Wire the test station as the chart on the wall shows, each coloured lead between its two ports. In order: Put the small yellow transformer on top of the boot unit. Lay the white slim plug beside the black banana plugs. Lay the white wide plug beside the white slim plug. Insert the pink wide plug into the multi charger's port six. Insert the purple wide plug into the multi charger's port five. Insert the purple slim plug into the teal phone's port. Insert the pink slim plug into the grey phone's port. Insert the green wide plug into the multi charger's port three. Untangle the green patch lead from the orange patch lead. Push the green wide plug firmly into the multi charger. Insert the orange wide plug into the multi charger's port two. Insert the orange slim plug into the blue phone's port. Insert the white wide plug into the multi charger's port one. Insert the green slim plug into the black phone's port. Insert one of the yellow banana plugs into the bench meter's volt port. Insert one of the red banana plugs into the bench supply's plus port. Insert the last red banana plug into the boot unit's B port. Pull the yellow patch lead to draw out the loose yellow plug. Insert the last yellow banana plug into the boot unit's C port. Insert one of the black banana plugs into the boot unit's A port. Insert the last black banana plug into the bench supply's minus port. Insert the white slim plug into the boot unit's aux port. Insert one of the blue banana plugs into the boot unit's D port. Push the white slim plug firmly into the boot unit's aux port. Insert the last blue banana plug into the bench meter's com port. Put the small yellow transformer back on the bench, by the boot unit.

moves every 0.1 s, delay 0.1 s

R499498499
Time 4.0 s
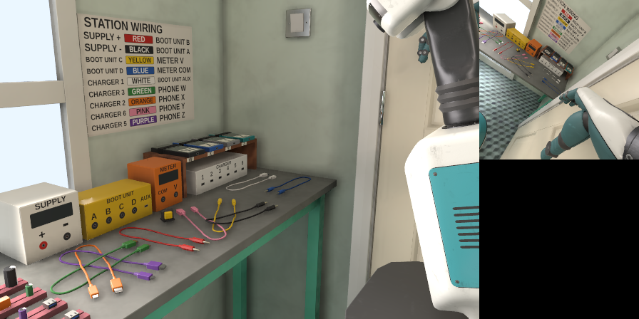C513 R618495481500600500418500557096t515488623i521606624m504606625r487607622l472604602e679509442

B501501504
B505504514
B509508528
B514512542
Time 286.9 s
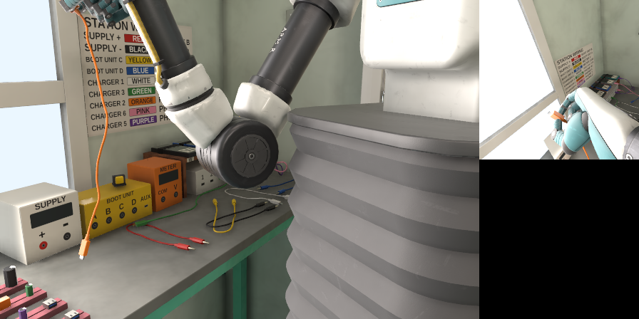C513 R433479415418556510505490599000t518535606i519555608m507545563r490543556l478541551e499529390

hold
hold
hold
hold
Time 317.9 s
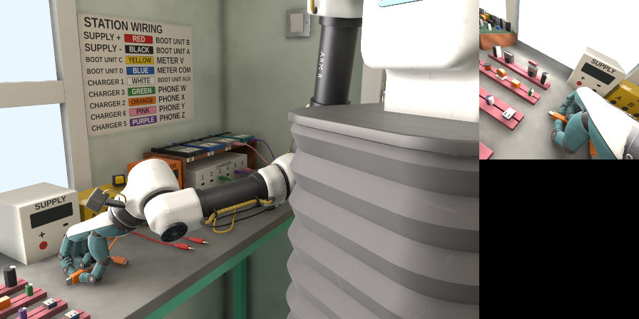C513 R430591405479596480411490545000t518534606i519556608m506543574r490540566l478539560e538540428

Rt500504498i501494496m500500497r500500497l501500497
Rt501507496i502492494
R500497500m500500497r500500497l501500497
R500493500t500509497i501491495m500500497r500500497l501501497
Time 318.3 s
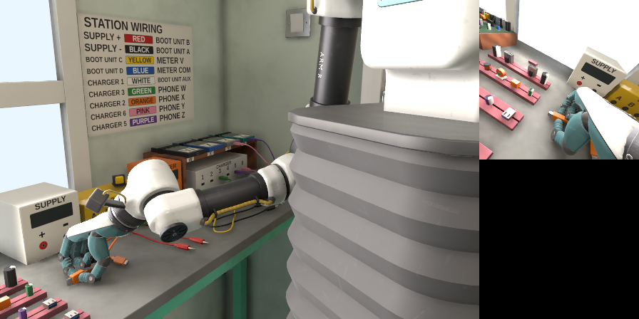C513 R430591406479596480411490545000t518535605i519555608m506543572r490540564l479539558e538540428

R500488500t500506498i500493497m500500497
R500486500t500503499i500495498m500500497r500500497l500500498
R500484499m500500497r500501497l500500498
R500484499m500500497l500500498
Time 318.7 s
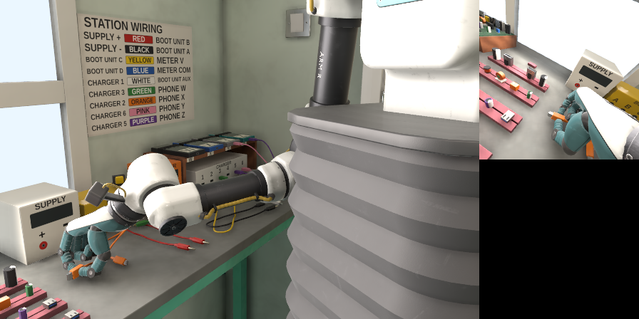C513 R430588406479596480411490545000t518535606i519555608m506543568r490540561l479540555e539539429

R500488499m500500497r500501498l500501498
hold
Rm500501498r500501499l500501499
hold
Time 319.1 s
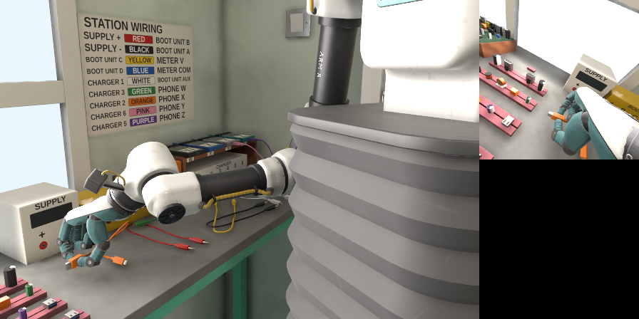C513 R430584406479596480411490545000t518535606i519555608m506543565r490541558l478540552e538539430

hold
R500492500500502501500
R500483502500505501500
R499470506500511500500
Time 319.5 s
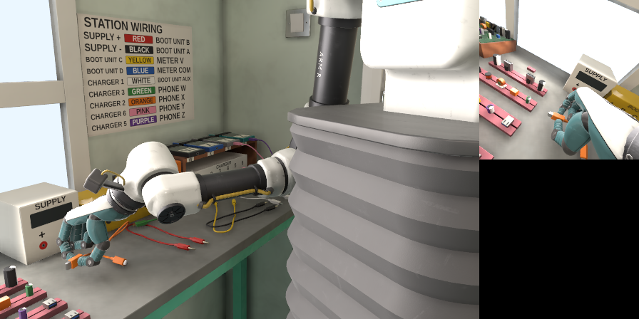C513 R430583406479596480412490546000t518535606i519555608m506544563r490542557l478541552e538539430

R497460510500516500500
R493455513500522500500t501504499i501495497r500501499l500501500
R490455516500527500500t501505498i501494496
R485459518501531500500t501506498i501493496l500501499
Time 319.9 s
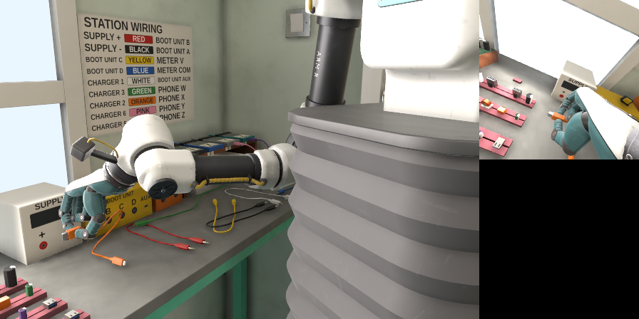C513 R429570410475595484422490562000t518535606i519555608m506544563r490542557l478541552e535539430

R481464520501533500500t501507497i501492495
R475472523501534499500t501508497m500501499
R470480525500534499500t501509496i502491494
R465488527500534499500
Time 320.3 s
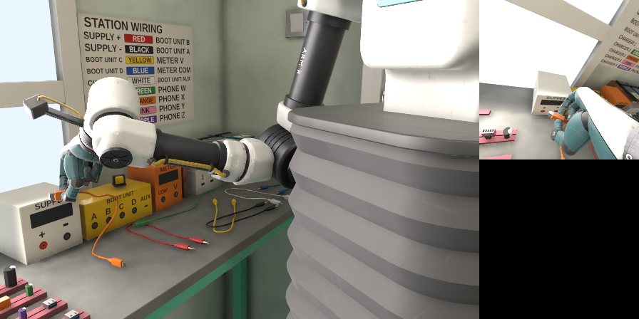C513 R421557418470595496454490588000t518535606i519555608m506545563r490543556l478542551e520538423

R463494528501532500500
R462500528501528500500
R466505526501523500500
R476512519500515500500
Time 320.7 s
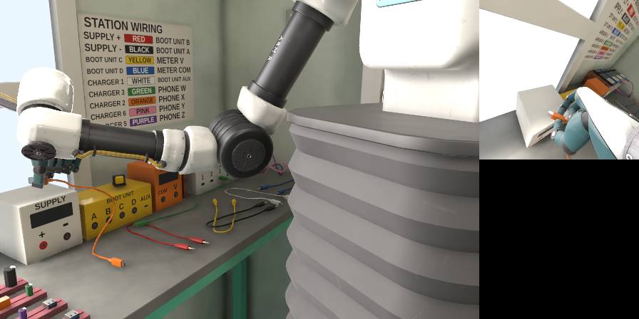C513 R407555429472596508495490599000t518535606i519555608m506545562r490543556l478542551e498531417

R487516510500509500500
R496514504
R500508500
R502504499t501506498i502493496r499501499
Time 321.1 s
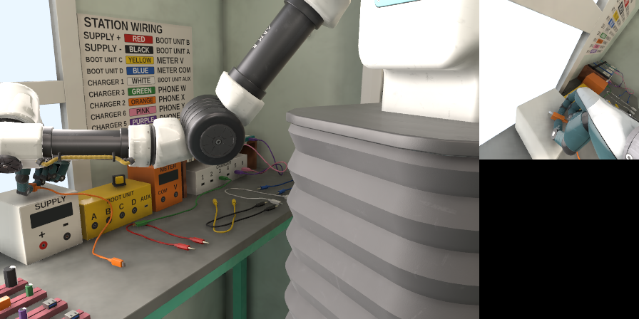C513 R399560435474596513511490599000t518535606i519555608m506545562r490543556l478542551e489525414

R502502499t501503499i501496498r500501499
R502501500t500501499i500498499r501500500
Rt500499500i499501500r500499501
Rt500496501i499503500
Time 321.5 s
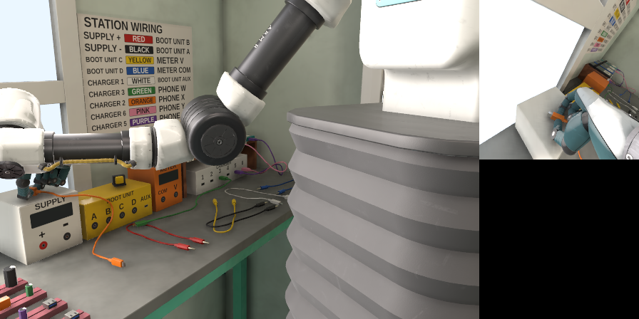C513 R399562435474596513510490599000t518535606i519555608m506545562r490543556l478542551e489525414

Rt500494501i499505499
R501498499t498484500i498519498m500499505r500498503l501498503
Rt498484500i498515499m500498507r500498506l501497505
Rt498484501m500498507r500499506l500499503
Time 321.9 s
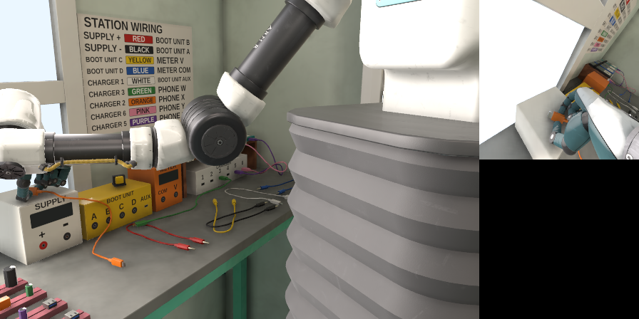C513 R399562435474596513510490599011t518528606i518563608m506545564r490542557l478542551e489525414

Rt499490499m500500506r500499504l500499505
Rm500500505r500500502
Rr500500502l501499504
Rt499498498r500500502
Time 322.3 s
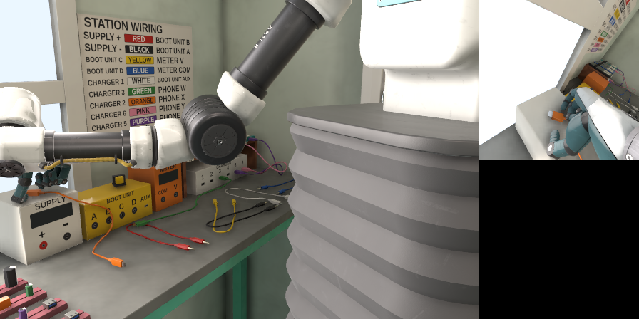C513 R399562435473596512510490599028t517515607i517573607m506544572r490540564l478539558e489525414

Rr500500502
Rt500499498
Rt500499498
Rt500499498
Rt500500498
hold
Rt500500498
hold
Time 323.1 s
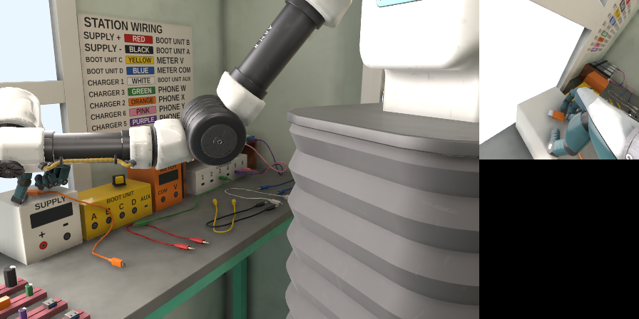C513 R399562434474596512510490599025t517518606i517573607m506543574r490540566l479539560e489525414

Rt500499498
hold
Rt500498498
Rt501498499
hold
Rt501498499
Rt501498499
Rt501498499
hold
Rt501498499
hold
hold
Rt501497499
hold
hold
hold
Rt500498499
hold
Rt499498499
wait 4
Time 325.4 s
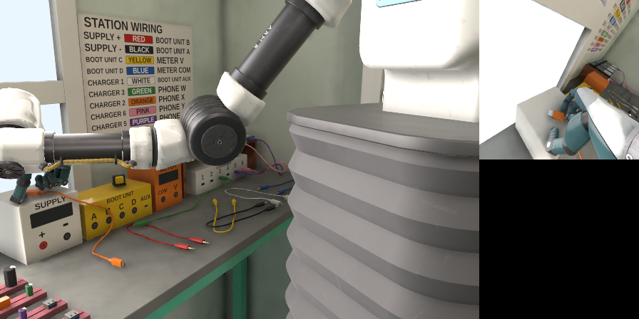C513 R399562435474596512510490599025t520519606i517573607m506543574r490540566l479539560e489525414

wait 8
R502496501t499498500
R502493502t498503500i500498500
R503488503t497504500
R505483503t498504500i501495500
R509478504t499503500
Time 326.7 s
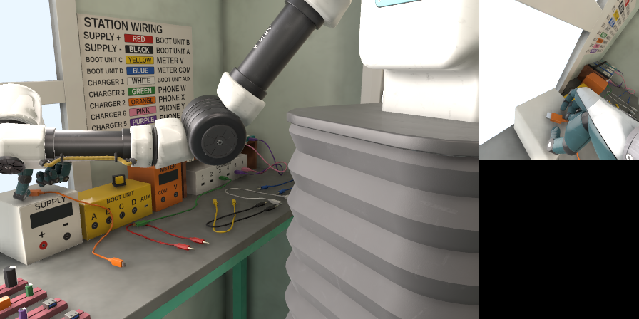C513 R400560435474596512510490599021t517521606i517571607m506543574r490540566l479539560e489525415

R511476503t500504500
R508482502
Rt500499500i500499500
Rt500502499i500496499m500500499r500500499l500500499
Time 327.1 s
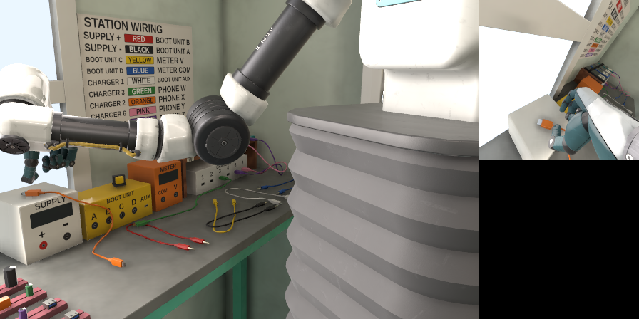C513 R403553437474596512510490599016t517525606i518567607m506543574r490540566l479539560e491526418

R501498499t500499500i500499500m500501500r500501500l500501500
Rt500505499i500496499m500500498r500500498l500501499
R499505498501495500500t500501501i499502501m500500501r500500501l500500501
R493518497503486500500
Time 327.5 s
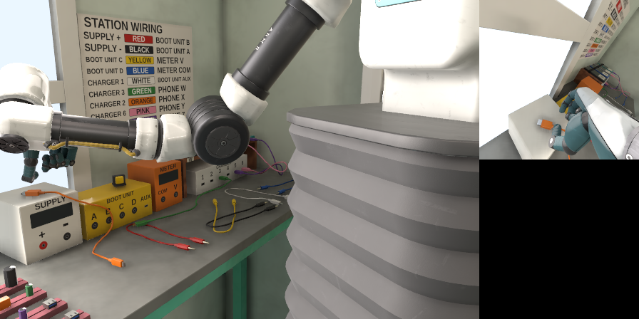C513 R403553437474596513510490599013t517527606i518564607m506544573r490540565l479540559e491526418

R492525497503484500500
R496522499502490501500i500501500
R500513499500496501500
R502508499
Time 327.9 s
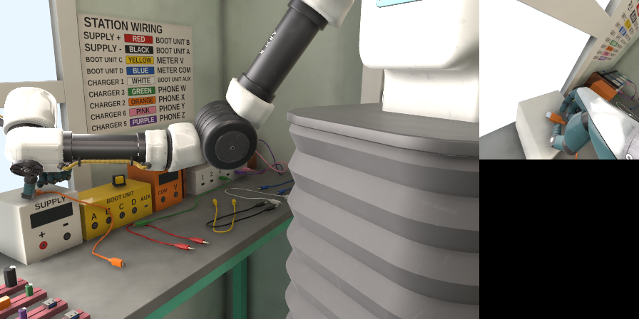C513 R400561436472595511494487599014t517526607i517567608m506543574r490540566l479539560e494528419

R502505499
hold
Rt500504501i500495500
hold
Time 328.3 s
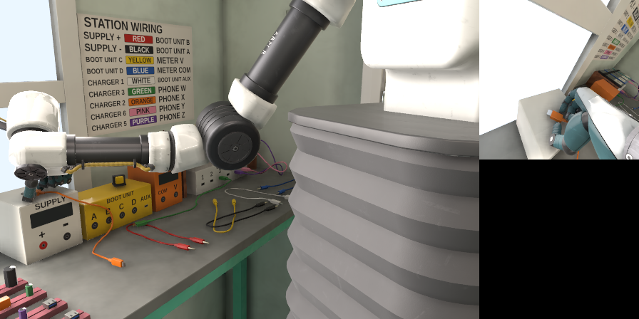C513 R400562436471595510493487599013t518528605i517567608m506543574r490540566l479539560e495529419

Ri501495500
Ri501495500
Rt500502501i501495500
Rt499498501i500495500
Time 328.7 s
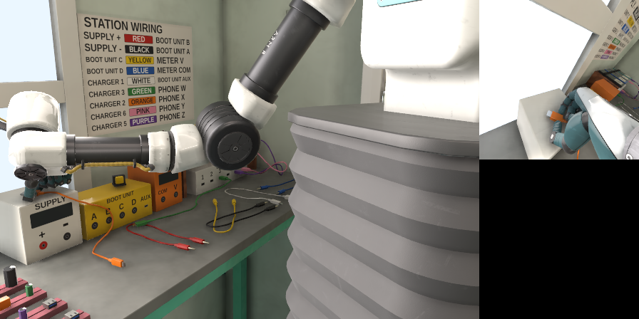C513 R400562435471595510493488599006t518531605i518561608m506543574r490540566l479539560e495529419

Rt500499501i500499499l500500499
Rt500503499i501497497m500500497r500500497l500500498
Rt500506498i501494496l501500497
Rm500500497r500500497
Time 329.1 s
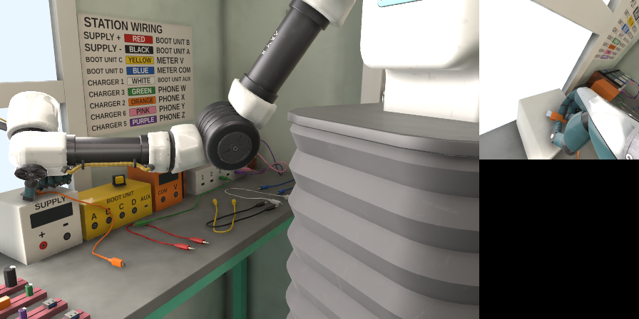C513 R400562436471595510493487599005t519532605i519560607m506544573r490540565l478539559e495529419

R501501500t499506499i501492497m500500497r500500497l501501497
R502498500m500500497r500500497
R502494500m500500497r500500497l500500498
R501490500t500506497m500500497r500500497l500500498
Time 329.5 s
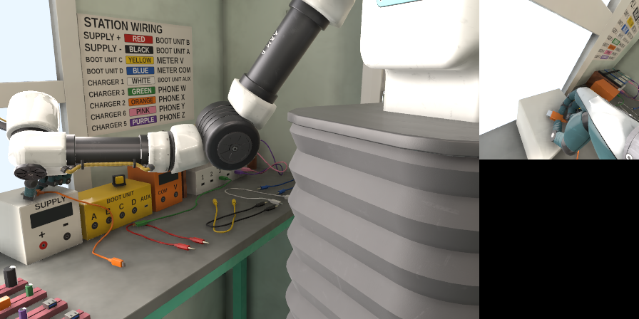C513 R400562436471595510493487599004t518533606i518560608m506544569r490540561l479540555e495529419

R501485499t500505497m500500497l500500498
R502482499t500502499i501495498m500500497r500501497l500501498
R503484500t500501499i501496498m500501498
Rr499502499l500501499
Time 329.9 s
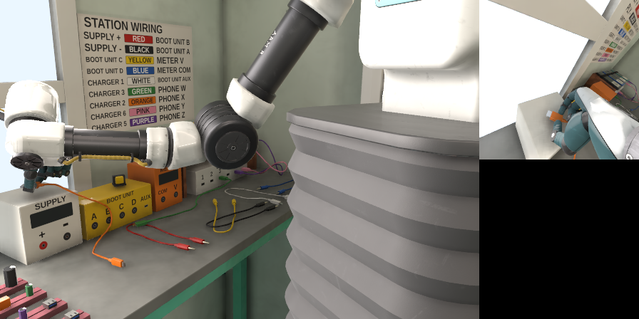C513 R400557436471595510494487599004t518533606i518560608m506544565r490541558l479540553e494528420

R501496500
hold
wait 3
R502497499
hold
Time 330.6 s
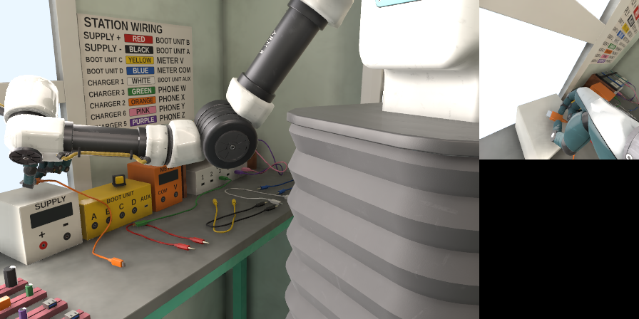C513 R400556436471595511494487599005t518533606i518560608m506545564r490542557l478541552e494528420

hold
R502498500
hold
hold
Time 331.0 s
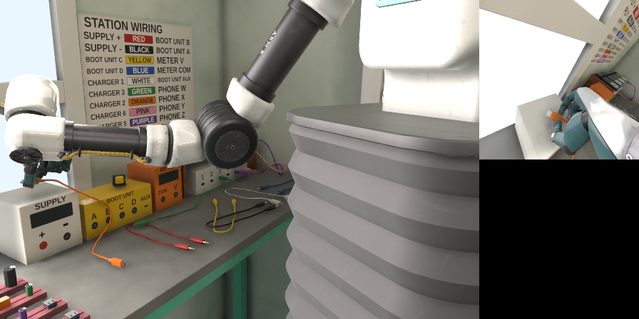C513 R401556436471595511494487599005t518533606i518560608m506545564r490542557l478541552e494528420

R505494496500499503500
R510489492500498507500
R520480487499497513500
R527471484499496517500
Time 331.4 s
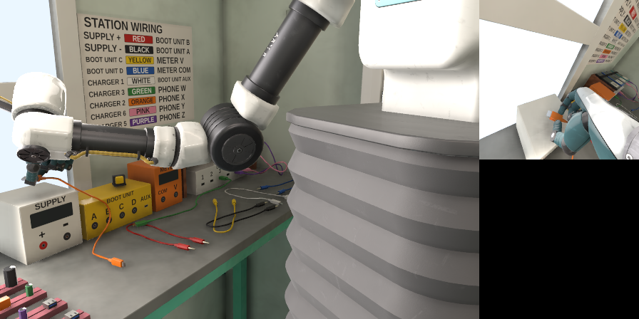C513 R403554434466593510493487599005t518533606i518560608m506545564r490542557l478541552e497530421

R531463483498495518500t500502498
R530459483498496516500t500503498
R527456483498496514500t500504497i501495497m500500499r500501499
R525455482498497513500t500505497i501494497l500501499
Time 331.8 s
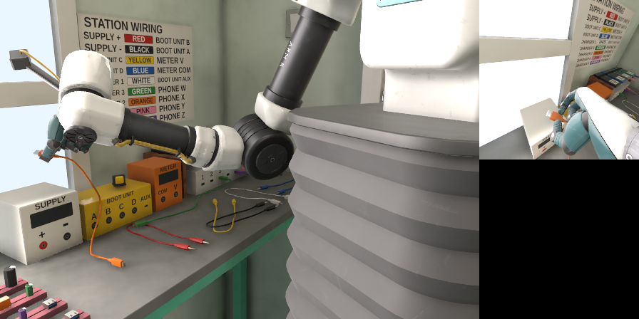C513 R413539428445584505490488599005t518533606i518560608m506545564r490542557l478541552e510535426

R522455481498497512500i501493497
R521454479498498511500t500506496i501492496
R519453479499499509500t500507496i501491496m500501499
R517453479499499507500r500500499
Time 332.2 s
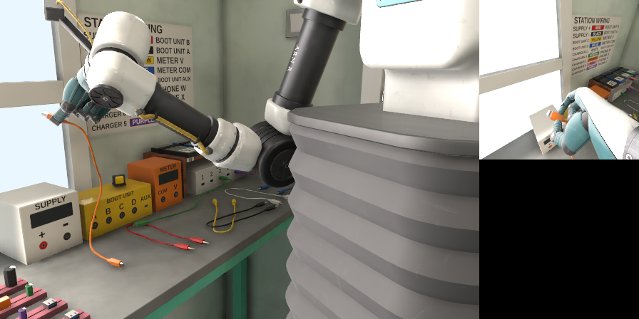C513 R422522421433574500488489599005t518533606i518560608m506545563r490543556l478542551e515537422

R514452478500499505500
R512453477500499503500
R510456477500500502500
R509460479
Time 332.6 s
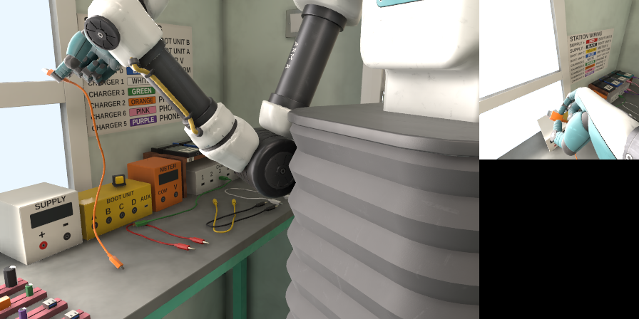C513 R427503413428570499488489599005t518533606i518560608m506545563r490543556l478542551e512537405

R507470483500500501500
R504480489t500504497i501494497
R502490494t500502498i501496498
Rm500499501r500500501
